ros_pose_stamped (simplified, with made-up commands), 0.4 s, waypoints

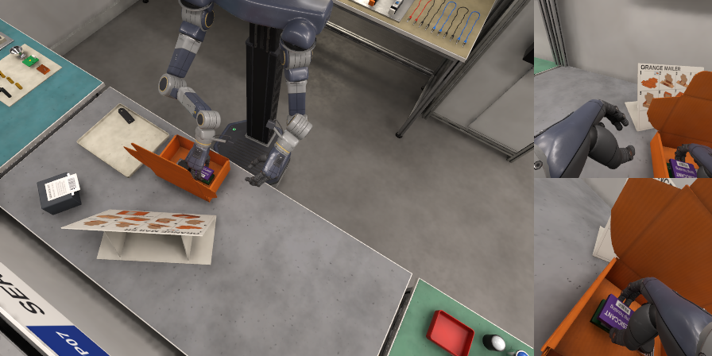R 545 52 57, 0 -1 -100, 100 1 0, 45, tips 15 15 124, 24 75 125, 6 75 125, -10 43 56, -22 42 51. L 525 259 205, 30 -64 -70, -91 -42 0, 35, tips 15 -22 125, 23 -72 126, 6 -72 125, -10 -40 66, -22 -39 60. Base. Camera 955 482 1183, -41 -15 -90, -45 89 5
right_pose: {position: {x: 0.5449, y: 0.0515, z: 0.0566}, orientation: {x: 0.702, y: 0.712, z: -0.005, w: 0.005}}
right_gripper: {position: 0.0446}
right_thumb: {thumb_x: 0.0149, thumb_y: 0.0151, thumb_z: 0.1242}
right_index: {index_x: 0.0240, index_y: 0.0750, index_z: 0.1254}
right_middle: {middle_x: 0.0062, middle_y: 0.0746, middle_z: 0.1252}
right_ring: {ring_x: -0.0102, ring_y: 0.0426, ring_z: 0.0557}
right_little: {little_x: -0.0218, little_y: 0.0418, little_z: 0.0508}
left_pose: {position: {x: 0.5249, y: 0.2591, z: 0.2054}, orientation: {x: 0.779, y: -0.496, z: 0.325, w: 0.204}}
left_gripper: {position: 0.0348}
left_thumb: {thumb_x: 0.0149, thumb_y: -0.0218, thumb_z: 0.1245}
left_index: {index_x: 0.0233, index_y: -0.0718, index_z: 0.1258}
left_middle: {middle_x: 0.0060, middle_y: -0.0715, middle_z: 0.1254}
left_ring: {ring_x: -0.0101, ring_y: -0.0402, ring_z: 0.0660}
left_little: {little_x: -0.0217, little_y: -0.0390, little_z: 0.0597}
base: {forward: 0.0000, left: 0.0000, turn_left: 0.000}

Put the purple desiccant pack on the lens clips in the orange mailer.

right_pose: {position: {x: 0.5448, y: 0.0495, z: 0.0291}, orientation: {x: 0.701, y: 0.713, z: -0.003, w: 0.003}}
right_gripper: {position: 0.0299}
right_thumb: {thumb_x: 0.0160, thumb_y: 0.0360, thumb_z: 0.1202}
right_index: {index_x: 0.0229, index_y: 0.0637, index_z: 0.1236}
right_middle: {middle_x: 0.0064, middle_y: 0.0643, middle_z: 0.1226}
right_ring: {ring_x: -0.0106, ring_y: 0.0421, ring_z: 0.0562}
right_little: {little_x: -0.0214, little_y: 0.0418, little_z: 0.0508}
left_pose: {position: {x: 0.5249, y: 0.2580, z: 0.2057}, orientation: {x: 0.780, y: -0.496, z: 0.323, w: 0.203}}
left_gripper: {position: 0.0353}
left_thumb: {thumb_x: 0.0150, thumb_y: -0.0218, thumb_z: 0.1245}
left_index: {index_x: 0.0230, index_y: -0.0718, index_z: 0.1258}
left_middle: {middle_x: 0.0061, middle_y: -0.0715, middle_z: 0.1254}
left_ring: {ring_x: -0.0102, ring_y: -0.0395, ring_z: 0.0655}
left_little: {little_x: -0.0210, little_y: -0.0398, little_z: 0.0580}
base: {forward: 0.0000, left: -0.0002, turn_left: 0.000}
